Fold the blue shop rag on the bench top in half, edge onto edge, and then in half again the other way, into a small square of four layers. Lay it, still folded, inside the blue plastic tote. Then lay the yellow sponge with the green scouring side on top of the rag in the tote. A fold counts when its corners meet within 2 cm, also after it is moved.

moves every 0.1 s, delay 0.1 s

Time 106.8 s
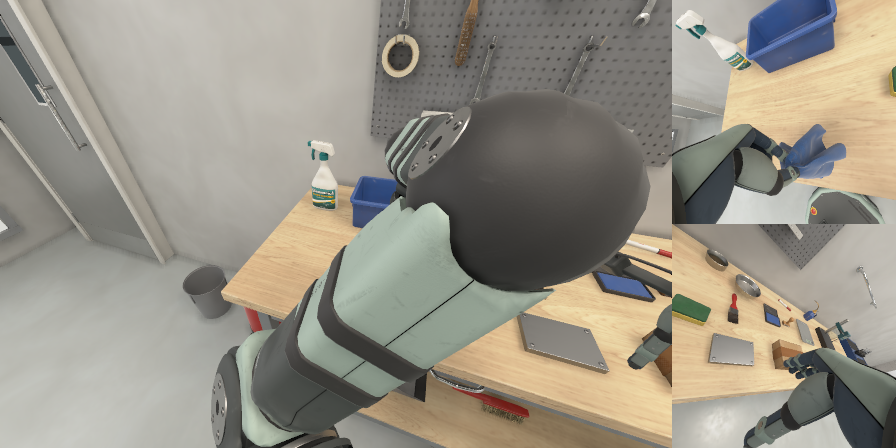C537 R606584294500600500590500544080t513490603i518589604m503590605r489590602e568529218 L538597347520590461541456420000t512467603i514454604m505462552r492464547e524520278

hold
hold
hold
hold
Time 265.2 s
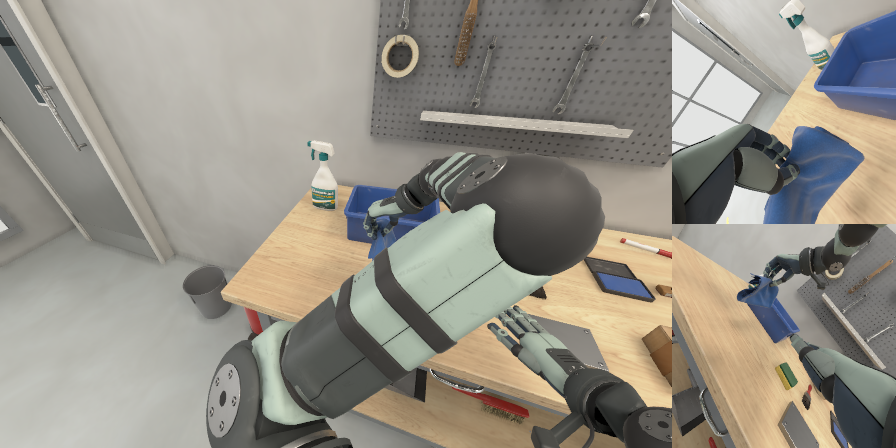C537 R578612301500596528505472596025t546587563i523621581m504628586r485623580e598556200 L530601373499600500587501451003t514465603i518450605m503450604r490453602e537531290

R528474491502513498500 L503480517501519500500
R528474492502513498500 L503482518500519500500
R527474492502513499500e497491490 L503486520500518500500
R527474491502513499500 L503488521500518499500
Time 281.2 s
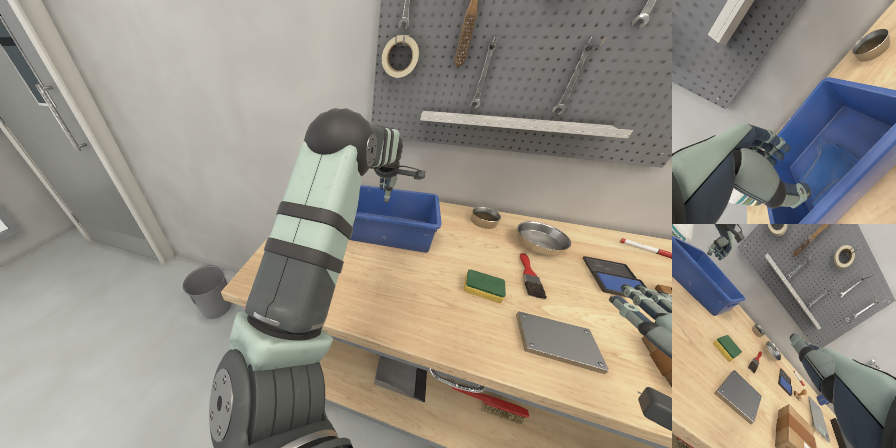C537 R603590295514594531539466585025t546587563i523621581m504628586r485623580e594544190 L542603417501600505475505403041t512487604i518433606m503434605r489433602e504533330

L505524485t500501500m500501500r500504500
L501525493t500497500i500504500m500502500r500505500
L500523497t500499500i500502500m500501500r500502500
L499520499t500496500i500504500m500503500r500502500
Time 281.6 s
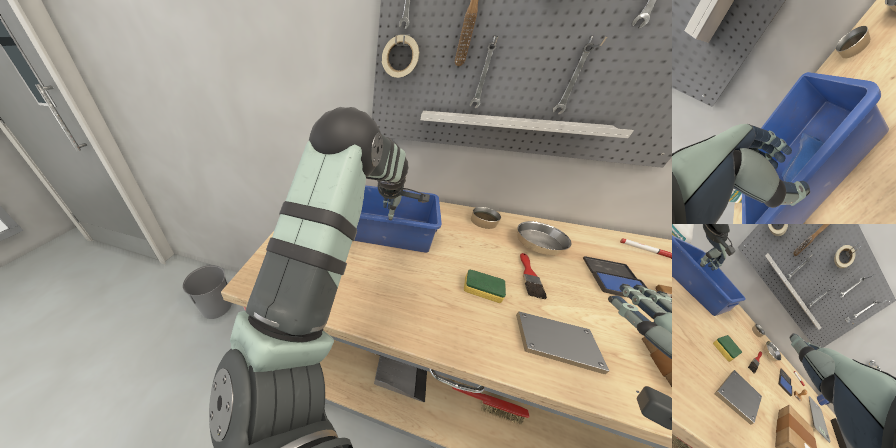C537 R603590295514594531539466585025t546587563i523621581m504628586r485623580e594544190 L545614411501600505474505404037t512486604i518437606m503437605r489438603e506532329

L499517499t500497500m500502500
L500512498t501491499i499506499m500503500
Lt500498500i500501500m500501500
Li500499500
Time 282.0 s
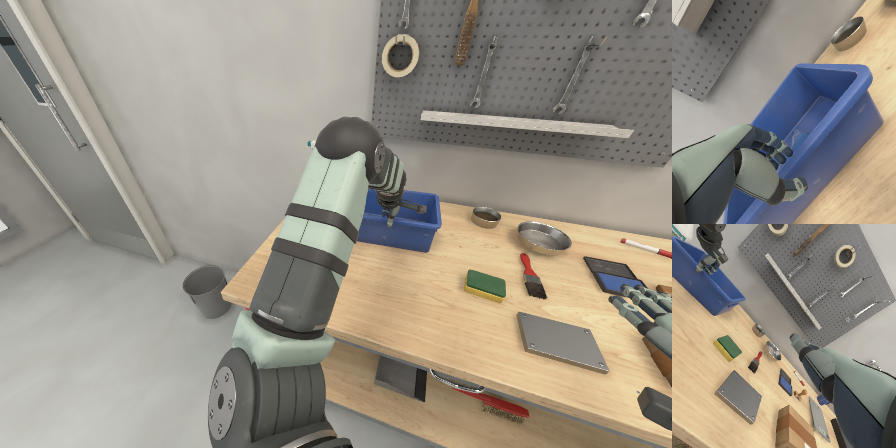C537 R603590294514594531539466585025t546587563i523621581m504628586r485623580e594544190 L545621411501600505474505404028t513481604i518441605m503439605r489439602e507536331

Li500499500r500501500
Lt500497500i500504500m500504500r500505500
Lt500495500i500506500m500505500r500506500
Lm500505500r500506500
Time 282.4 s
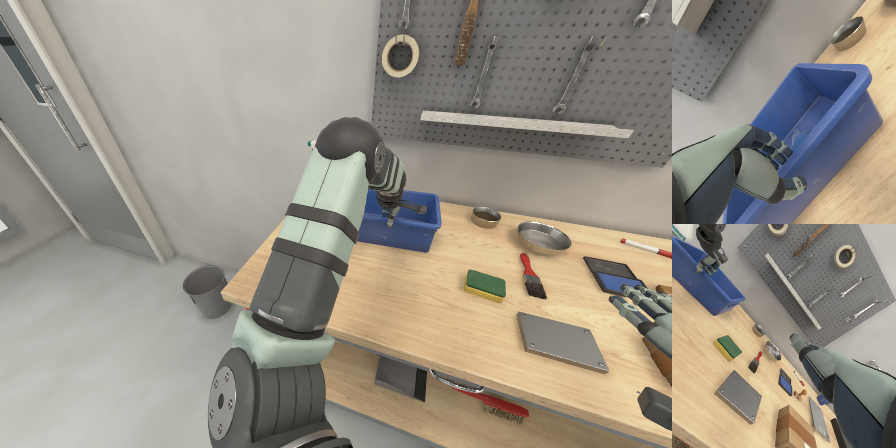C537 R603590294514594531539466585025t546587563i523621581m504628586r485623580e595544190 L545621411501600505474505404026t513480604i518442605m503441605r489441603e507536331

Lt500496500i500506500m500505500r500506500
Lt500496500i500506500m500505500r500506500
Lt500496500i500506500m500505500r500506500
Lt500496500i500505500m500505500r500505500
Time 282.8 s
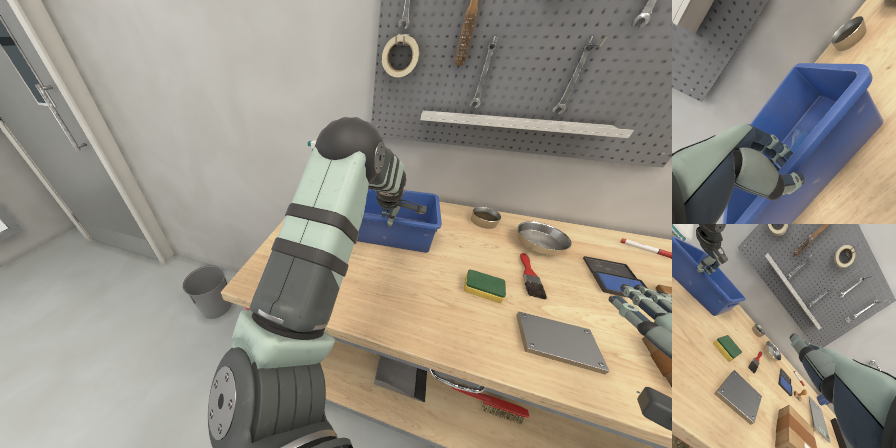C537 R603590294514594531539466585025t546587563i523621581m504628586r485623580e594544190 L545621411501600505474505404016t513476604i518448606m503447605r489448603e507536331

Lt500496500i500501499m500505500r500502499
Lt500499500i500503499m500501500r501502499
Lt500494498i500505498m500501499r501503499
Lt501488496i499509497m500502498r501502499
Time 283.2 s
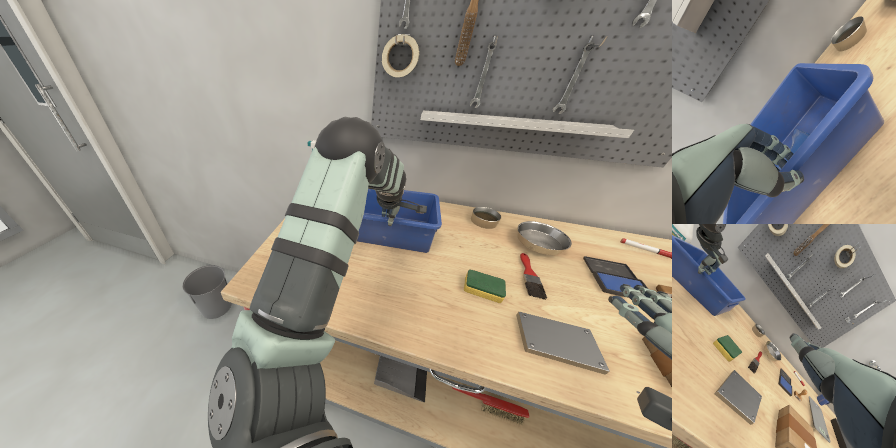C537 R603590294514594531539466585025t546587563i523621581m504628586r485623580e594544190 L545621411501600505474505404011t513474605i518450606m503450606r489451602e507536331

Lt501486495i499510497m500504498
L498498495i499509497r500503499
L496498490t501486495i500509497r500502499
L495497483i500510497
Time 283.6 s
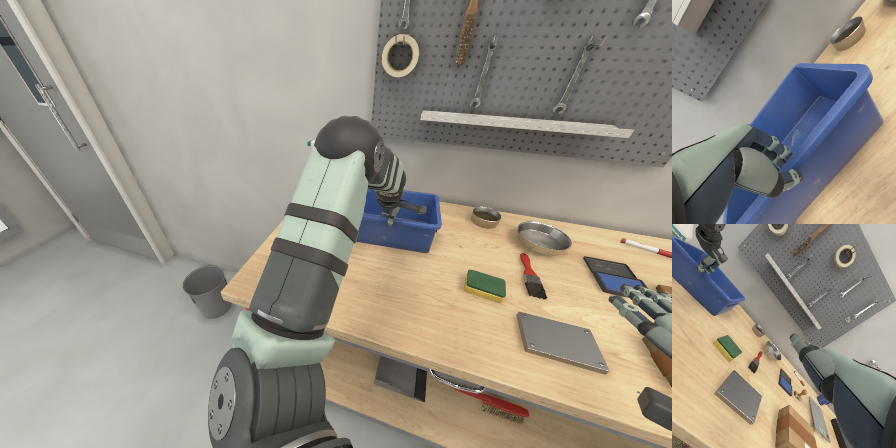C537 R603590294514594531539466585025t546587563i523621581m504628586r485623580e594544189 L544621410501600505474505404009t513472604i517451606m503450605r490451602e507535331

L493497476t501487496r500503499
L492497472
L492498472
L492498472
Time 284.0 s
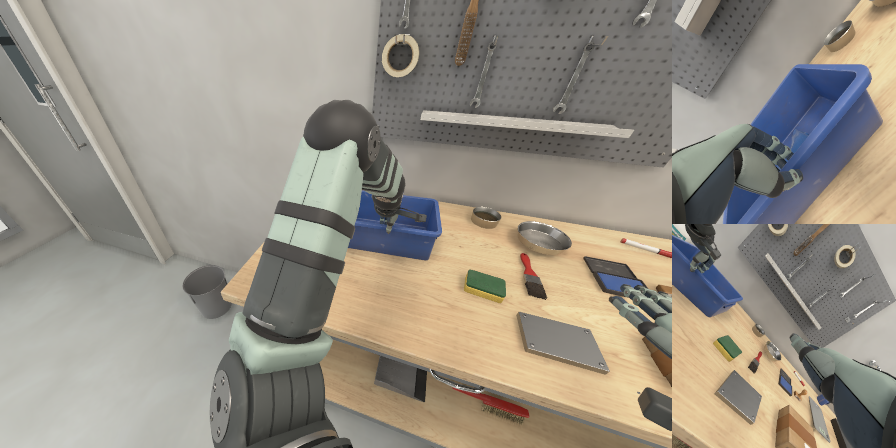C537 R603590294514594531539466585025t546587563i523621581m504628586r485623580e594544189 L542621400501600505474505404009t513472604i518451606m503451605r489451602e504530327

L492498472
L492498473
L492498473
L493499476
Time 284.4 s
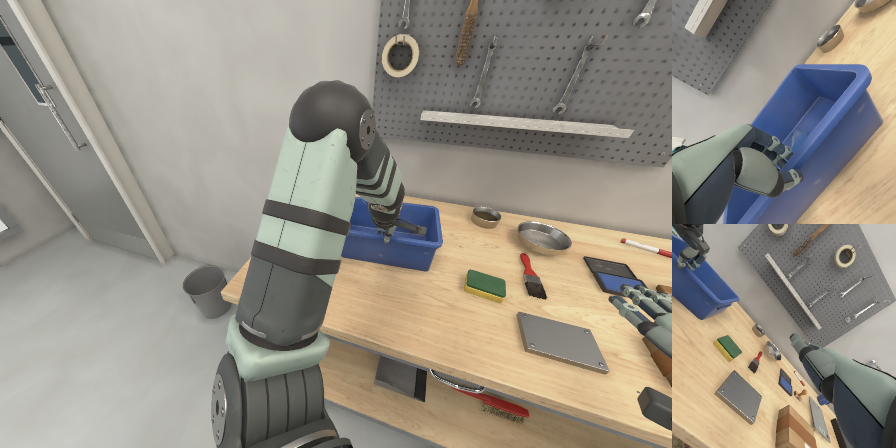C537 R603590294514594531539466585025t546587563i523621581m504628586r485623580e594544190 L538621388501600505474505404009t513472604i518451606m503451605r489451602e502525321

L495499482
L497500489t500494498i499505498m500502499r500501500
Lt500501500i500500499m500499500r500499500
Li500499500
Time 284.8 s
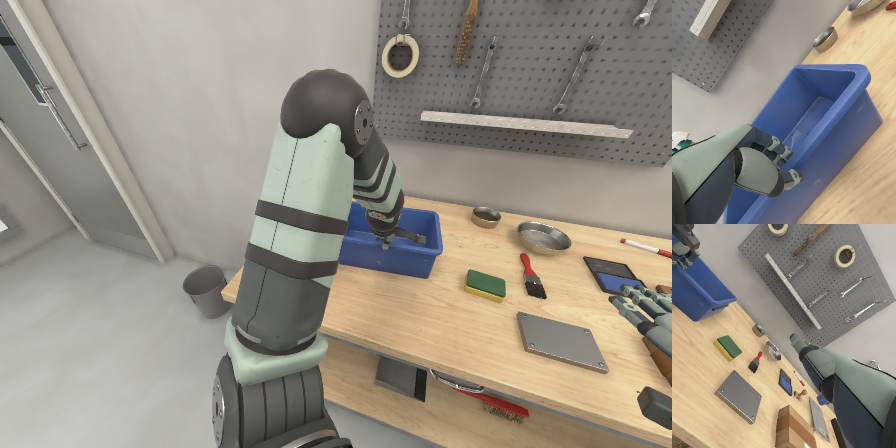C537 R603590295514594531539466585025t546587563i523621581m504628586r485623580e595544190 L537621383501600505474505404009t513473604i518451606m503451605r489451602e500522318

Lt500501500m500499500r500499500
Li500499500m500499500r500499500
Lt500502500i500499500m500498500r500498500
Lt500506500i500494500m500495500r500494500
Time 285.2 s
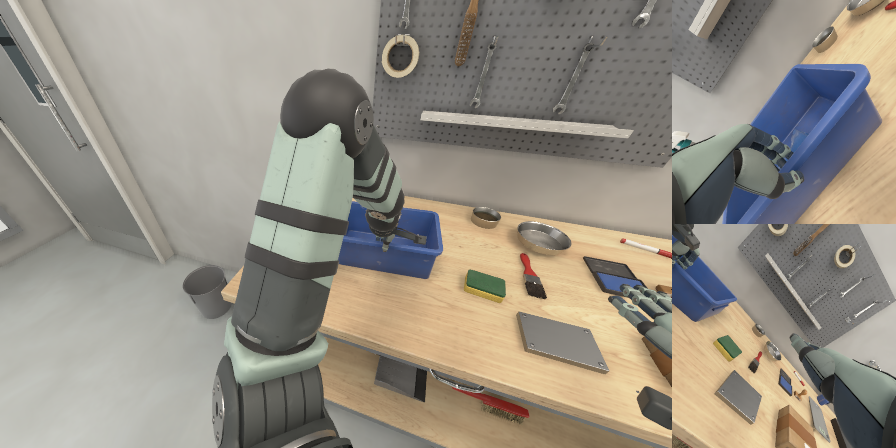C537 R603590295514594531539466585025t546587563i523621581m504628586r485623580e595544190 L537621382501600505474505404012t513474604i518449606m503449605r489450602e500522318

Lt500508500i500489499m500492500r500490500
Lt500509500m500491500r500490500
Lt500505500i499493499
Li499498500
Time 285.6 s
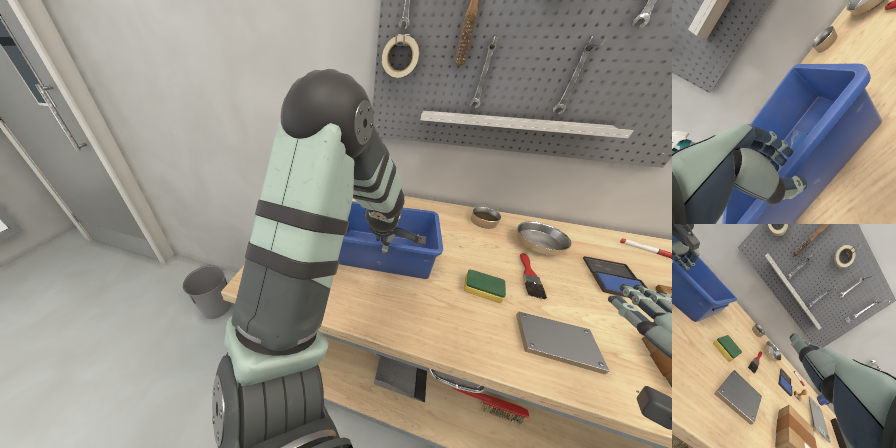C537 R603590295514594531539466585025t546587563i523621581m504628586r485623580e595544190 L537621382501600505474505404029t513482604i518440605m503441605r489440602e501522318

Lt500499500i499501500m501500500r501500500
L500494498t500501500i500499500m501498500r500498500
L500486498
L499486498m500498500
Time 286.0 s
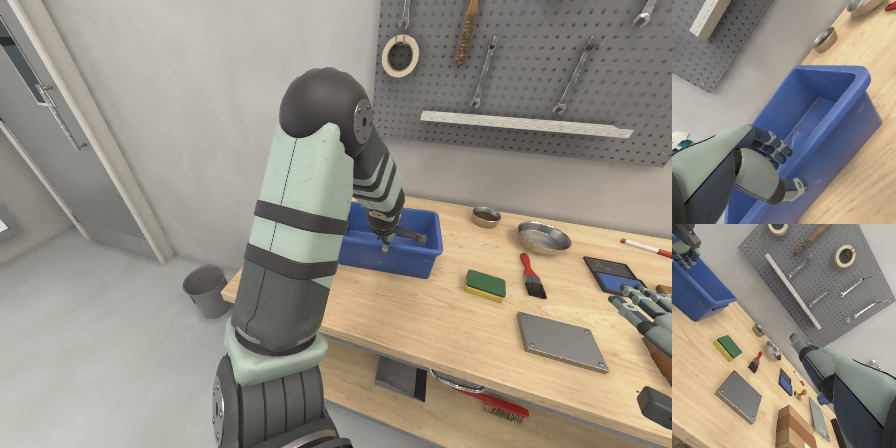C537 R603590295514594531539466585025t546587563i523621581m504628586r485623580e594544190 L537620382501600505474505404032t513483604i518438605m504439605r489438602e500521317

hold
L499498499
hold
hold
